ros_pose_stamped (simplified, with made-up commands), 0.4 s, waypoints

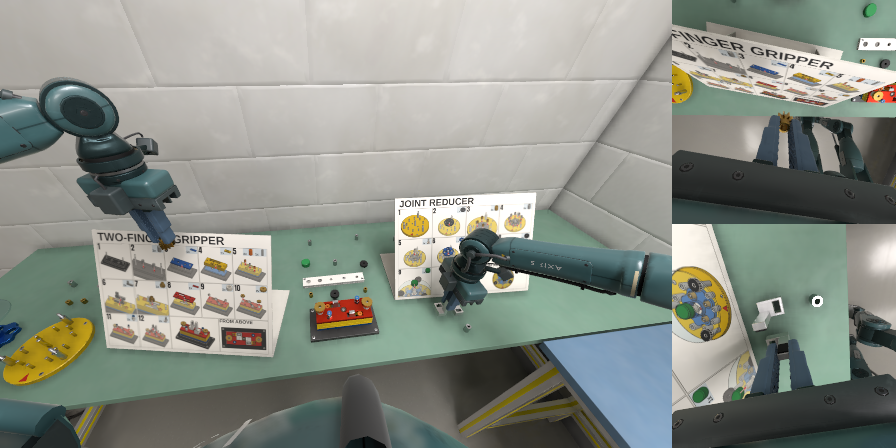R 483 -263 60, 0 0 -100, -98 -21 0, 13. L 393 349 329, 0 0 -100, -1 -100 0, 12. Base. Head 5 38. Camera 115 8 595, 78 7 -62, 9 -100 0
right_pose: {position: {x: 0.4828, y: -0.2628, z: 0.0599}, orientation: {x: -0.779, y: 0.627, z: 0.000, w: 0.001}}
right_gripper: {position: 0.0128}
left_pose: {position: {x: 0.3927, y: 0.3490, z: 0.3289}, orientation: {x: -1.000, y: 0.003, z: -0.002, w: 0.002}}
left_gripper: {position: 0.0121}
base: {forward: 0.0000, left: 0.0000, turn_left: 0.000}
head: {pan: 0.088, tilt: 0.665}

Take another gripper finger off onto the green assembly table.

right_pose: {position: {x: 0.4827, y: -0.2628, z: 0.0535}, orientation: {x: -0.779, y: 0.627, z: 0.000, w: 0.001}}
right_gripper: {position: 0.0000}
left_pose: {position: {x: 0.3926, y: 0.3490, z: 0.3290}, orientation: {x: -1.000, y: 0.003, z: -0.002, w: 0.002}}
left_gripper: {position: 0.0002}
base: {forward: 0.0001, left: 0.0001, turn_left: 0.000}
